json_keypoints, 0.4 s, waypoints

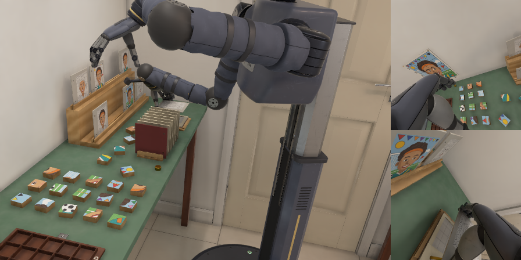R 323 -522 849, -31 9 -95, -35 -94 3, 96, tips 16 -21 118, 21 116 118, 5 110 123, -12 112 119, -28 106 101. L 508 -30 1182, 0 0 -100, -100 0 0, 96, tips 15 12 123, 21 -106 124, 4 -106 125, -13 -107 122, -28 -104 102. Base. Camera 466 1025 1470, -17 -89 -42, -98 15 8
{"right": {"points": [360.6, -532.4, 962.9, 343.5, -467.9, 847.6, 302.6, -576.4, 851.3], "thumb": [15.7, -21.1, 118.1], "index": [20.9, 115.5, 118.2], "middle": [4.6, 110.1, 123.4], "ring": [-12.1, 112.4, 118.8], "little": [-27.8, 106.3, 101.0]}, "left": {"points": [508.1, -30.0, 1302.2, 450.1, -29.9, 1182.2, 566.1, -29.9, 1182.1], "thumb": [15.0, 12.0, 123.1], "index": [21.1, -105.6, 124.2], "middle": [4.0, -106.2, 125.3], "ring": [-12.6, -106.9, 121.5], "little": [-28.2, -104.4, 102.2]}, "base": [0.0, 0.0, 0.000]}

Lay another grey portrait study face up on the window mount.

{"right": {"points": [355.5, -531.4, 950.8, 342.7, -468.2, 834.2, 302.4, -576.9, 837.3], "thumb": [13.7, -17.3, 119.4], "index": [21.0, 110.9, 120.5], "middle": [4.9, 105.3, 124.3], "ring": [-11.5, 106.9, 120.6], "little": [-27.8, 106.5, 100.8]}, "left": {"points": [507.8, -29.6, 1302.3, 449.8, -29.5, 1182.3, 565.8, -29.5, 1182.3]}}
